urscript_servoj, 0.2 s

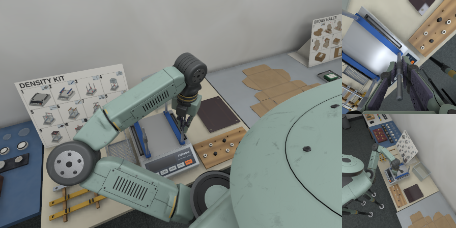R joints -44 108 56 128 54 104 -31, 493 -130 1012, 0 1 -100, -89 -46 0, 14. Torso joints 606. Base. Camera 207 156 1542, 51 -40 -76, -60 -80 1
servoj([-0.7703, 1.8763, 0.9696, 2.2340, 0.9398, 1.8191, -0.5446])
rq_move(226)
set_torso([0.606])
set_base([0.000, 0.000, 0.0000])

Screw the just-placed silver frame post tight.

servoj([-0.7686, 1.8638, 0.9661, 2.2356, 0.9432, 1.8225, -0.0320])
rq_move(238)
set_base([0.000, 0.000, -0.0001])
